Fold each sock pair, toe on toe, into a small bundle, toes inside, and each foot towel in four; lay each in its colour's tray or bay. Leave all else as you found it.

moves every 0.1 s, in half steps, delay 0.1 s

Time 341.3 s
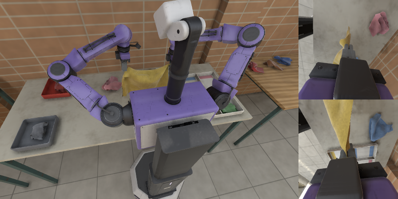C550 R540650440501600498479502598006e609572398 L465639424492600498469500595002e407605373

hold
hold
R501512497 L498512496501502502500
R502524495 L500524494500502504500
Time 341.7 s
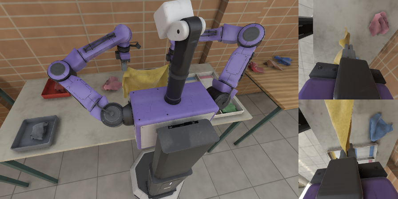C550 R540650440501600498479502598006e609572399 L465639424492600498469500595002e407605372

R505538491 L498536490500502506500
R507544491 L498542490500502506500
R506548489 L495548489500502504500
R506550489 L495550489500502504500
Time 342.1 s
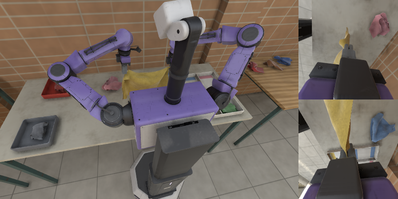C550 R540655439501600498479502598006e610573400 L464644422489599498470499596002e406607373

R504552488 L494552490502502506500
R504554488 L496552491502502506500
R503550492e497512519 L499552492500504506500e493532505
R504548494e498512520 L501550493
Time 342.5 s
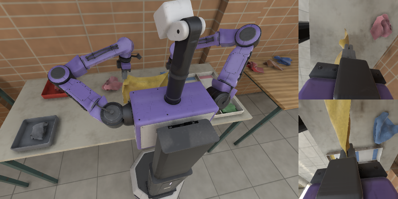C550 R541666437501600498479502598006e609574403 L463655420486599499472497596002e404613373

R502544504e494514522 L500546500500502504500
R499544509 L497544508500500506500
R497542519 L492542518500500506500
R495542526 L492542527500500506500
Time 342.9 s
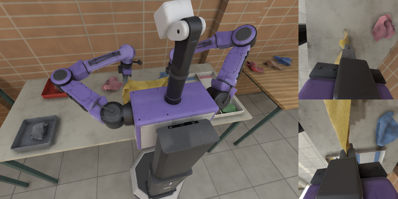C550 R542673437501600498479502598006e607576406 L463662420483599499473497596002e404616374

R495542535 L492542533
R494544537 L494542537500500504500
R494546537 L494542537500500504500
R491546536 L496544536500500506500
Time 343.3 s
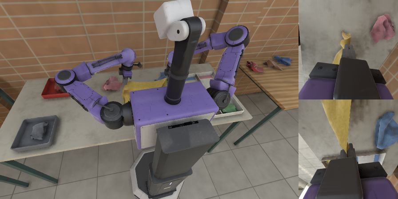C550 R540681443501600498479502598006e603581413 L462670427480598498473496596002e406621378

R493546540 L494548539
R490546543 L493550542502500506500
R489546546 L490550545502500506500e516540524
R486546545e478538535 L491548547500500506500
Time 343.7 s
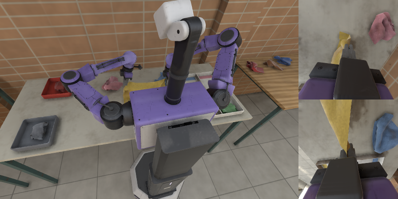C550 R539689449502600498479502598006e599584417 L461678433477597498473496596002e408625381

R488546544 L489546546
R490544543 L490544543500502506500
R492540544 L491542541
R494538544 L493542540502500506500
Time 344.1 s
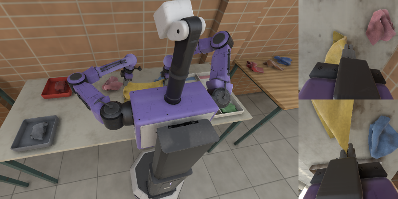C550 R537697457502600498479503598006e595591423 L459686441473596498473495596002e412631385

R495540541 L493544542502500506500
R495540541 L494544544
R494538537 L493542542500500504500
R493534535 L493534535500500504500
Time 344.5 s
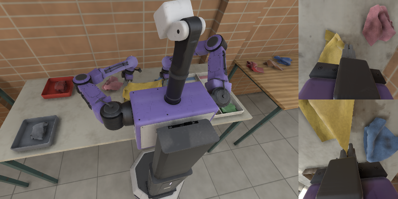C550 R536705465501600498479502598006e590599429 L458695449470595498474494596002e417637390

R492528529 L494524528500500506500
R495522524 L495516519502500506500
R497514514 L498510512
R499506507 L500504504
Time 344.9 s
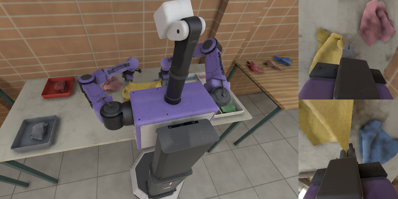C550 R535709470501600498479502598006e588603430 L456699454467594498474493596002e419638392

hold
hold
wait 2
R500498500 L499496498
R503486490 L503486492500502500500
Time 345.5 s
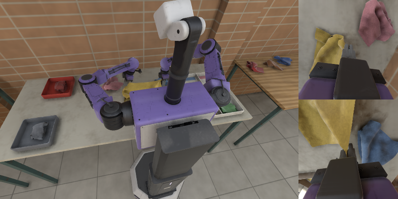C550 R535710471501600498479502598006e588604431 L456699454467594498474493596002e420639392

R505474481 L506472482499502498500
R507460469e524466484 L508460471e482482488
R509452464e524460479 L507452465498502496500
R509446458e529456475 L507446460498502496500
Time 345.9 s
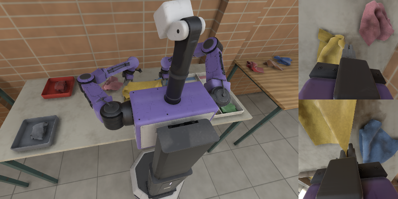C550 R535707468501600498479502598006e589601429 L457696452467595498475493596002e418636391

R508442456e525454472 L509444458498502496500
R510442455e528454469 L508442456498502496500
R512442456e529456466 L510444455498502496500
R514442455e531458466 L509444453498502496500
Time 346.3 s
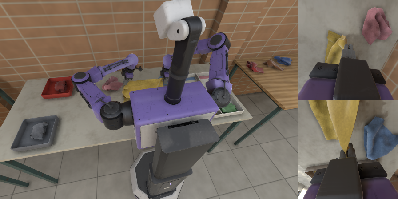C550 R537697461501600499479501598006e594593424 L458686445469595499476494597002e414631388

R513444453e530460464 L508446451498502496500
R513448452e529464464 L505446450
R513452452 L505448450498500496500
R512450450 L507448449
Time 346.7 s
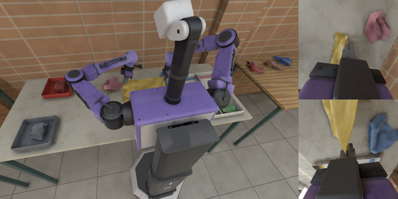C550 R539686452501600499479501598006e601584416 L460675435472596499477494597002e410623383

R512446445 L513450447498500496500
R511446442 L514450445
R511448442 L513450443498500496500
R511454443 L511452442
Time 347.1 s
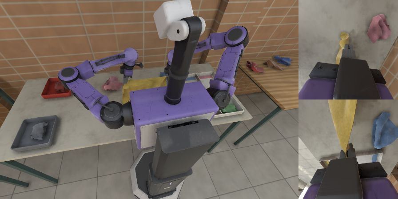C550 R541677442501600499479501598006e606578408 L462667426474596499477495597002e407616378

R512460445 L509456442498498496500
R514468449 L507464448498498496500
R514476455e528492469 L505472455500498496500
R511484459e524496475 L506480456500500496500
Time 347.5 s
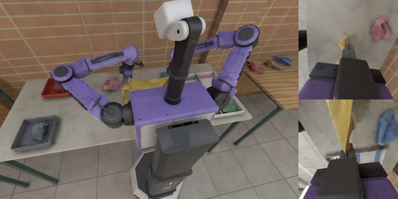C550 R543670434501600499479501598006e610575402 L463660417475597499477495597002e406612374

R510488461e521496478 L507484458498500496500
R509492464e519498483 L507488460498500496500
R508494467e521504489 L506492463498500496500
R508494471e523510493 L504494468
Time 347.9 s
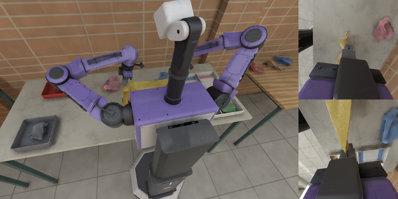C550 R545668427501600499479502598006e614574398 L465657410478598499477496597002e404610370

R508494477e522510495 L503496477498500496500
R505496487e516508498 L501496487
hold
R501500497
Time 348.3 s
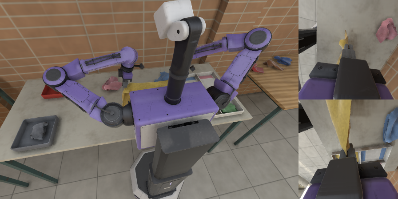C550 R546667423501600498479502598006e618575397 L465656405480598499477497597002e402609367

hold
hold
R500500500
hold
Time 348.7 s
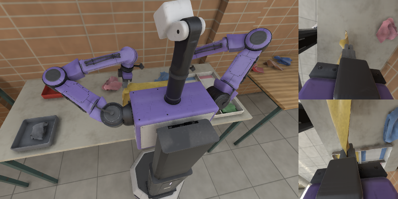C550 R547667422501600498479502598006e618576397 L465656405480598498477497597002e402609367

hold
hold
hold
hold
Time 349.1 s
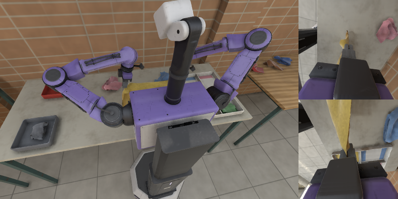C550 R546667422501600498479502598006e618576397 L465656405480598498477497597002e402609367

R502510504e502506510 L499510503501500502500
R500518506e504514520 L499520507
R501528513e506524530 L498528512
R500530515e503522529 L496530517501500502500
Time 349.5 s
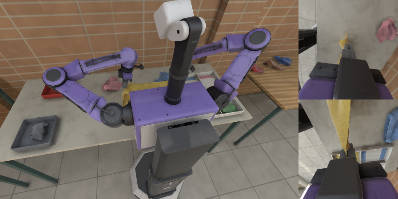C550 R547668423501600498479502598006e618577399 L465657405479598499477496597002e402610368

R501528517 L496530517
R499524520 L496528517500498504500
R498520522 L496522521
R498518527 L495516526
